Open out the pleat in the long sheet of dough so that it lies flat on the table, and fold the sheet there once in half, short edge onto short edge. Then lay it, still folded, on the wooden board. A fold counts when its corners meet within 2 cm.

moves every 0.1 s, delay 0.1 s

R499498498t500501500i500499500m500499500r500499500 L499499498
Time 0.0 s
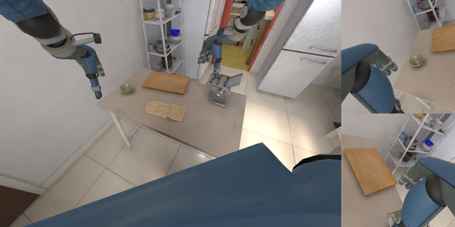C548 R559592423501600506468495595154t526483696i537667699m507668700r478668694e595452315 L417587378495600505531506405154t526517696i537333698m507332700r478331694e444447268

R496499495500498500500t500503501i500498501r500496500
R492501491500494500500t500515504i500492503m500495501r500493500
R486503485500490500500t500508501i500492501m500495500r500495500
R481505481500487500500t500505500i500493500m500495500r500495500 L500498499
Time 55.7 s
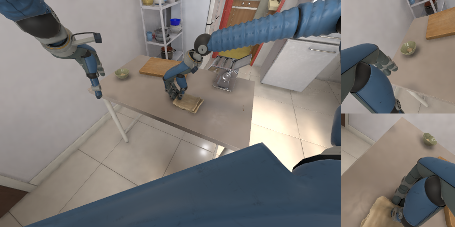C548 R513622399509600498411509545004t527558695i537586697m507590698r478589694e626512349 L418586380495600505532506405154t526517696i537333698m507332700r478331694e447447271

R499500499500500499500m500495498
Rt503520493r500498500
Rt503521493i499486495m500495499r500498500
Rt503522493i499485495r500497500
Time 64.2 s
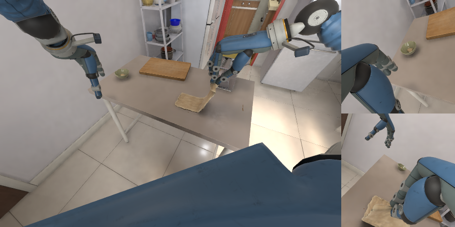C548 R552580377475596515414471542000t527558699i538579699m507579699r478581694e674546292 L415588379495600505532506406154t526517696i537333698m507332700r478331694e444449270

R481514508497500493500
R480514509498500493500
R478514509497500492500
R478515509497501492500
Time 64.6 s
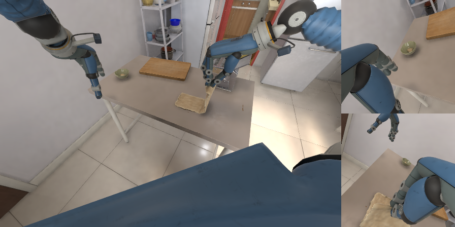C548 R548585380483598511412480543000t527558699i538579699m507579699r478581694e671537301 L415588379495600505532506406154t526517696i537333698m507332700r478331694e444449270

R477516510497501493500
R477517510498501494500e476476535
R476519510498500494500
R477520509499500494500
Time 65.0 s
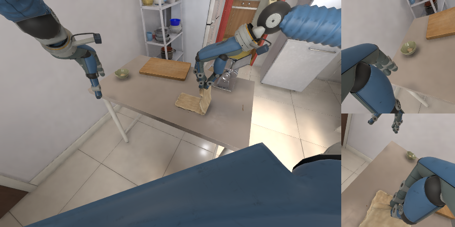C548 R541591383492599506411490544000t527558699i538579699m507579699r478581694e664527312 L416588379495600505532506406154t526517696i537333698m507332700r478331694e444449270

R477520510498500494500
R478519509498500494500
R479518509499500495500
R481517508499500496500
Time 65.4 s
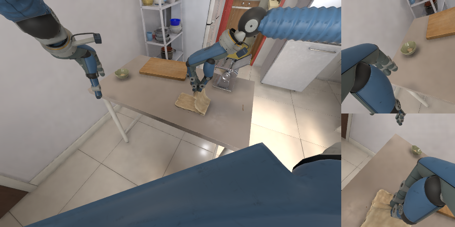C548 R537596387499600503410498544000t527558699i538579699m507579699r478581694e657518323 L418586380495600505532506405154t526517696i537333698m507332700r478331694e446447271

R484515507499500496500
R487512505
R491507503
hold
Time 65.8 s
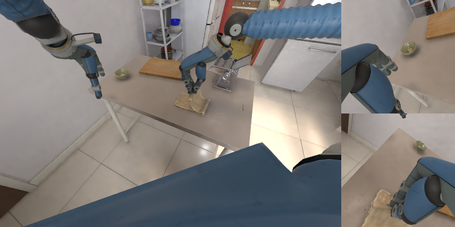C548 R532602390505600501410504544000t527558699i538579699m507578699r478581694e649514331 L418586380495600505532506405154t526517696i537333698m507332700r478331694e446447271

R498500499501500500500
hold
hold
hold
